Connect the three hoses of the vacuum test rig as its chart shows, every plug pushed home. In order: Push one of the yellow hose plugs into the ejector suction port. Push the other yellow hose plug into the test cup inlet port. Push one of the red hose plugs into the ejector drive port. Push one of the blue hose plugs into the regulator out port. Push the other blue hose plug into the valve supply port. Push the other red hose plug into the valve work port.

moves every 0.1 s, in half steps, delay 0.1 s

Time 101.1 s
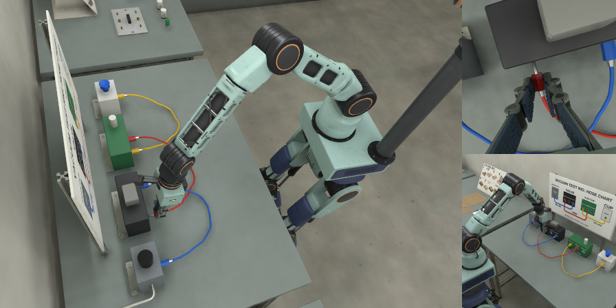C555 R479748359481598493465500594017e545621404

R488500497
hold
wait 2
R493500499
R490500498
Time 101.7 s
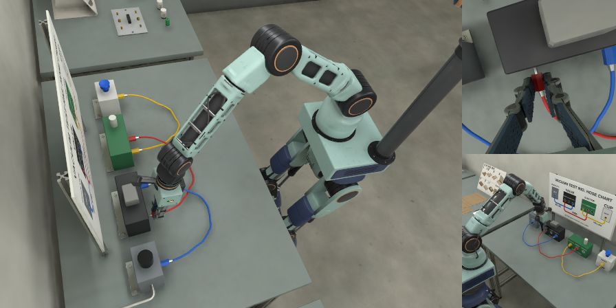C555 R478748359481598493465500594017e544622404

R488500497
R488500497
R485500496
R482500495
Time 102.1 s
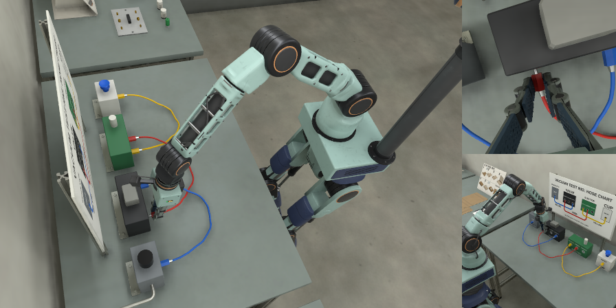C555 R478748358482598493465500594017e544623404

R481500493
R484502494
R485502496
R485502496
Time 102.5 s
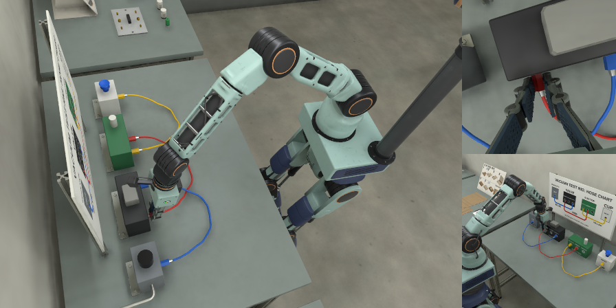C555 R476748358481598493466500594017e543624404

R485500496
R485500496
R482500495
R480500494
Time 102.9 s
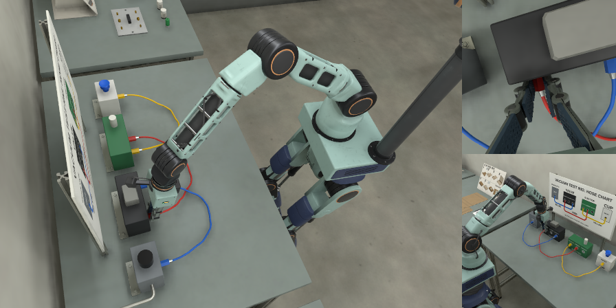C555 R475748357482598493465500594017e543625404

R477500493
R474500492
R473500493
R470500492
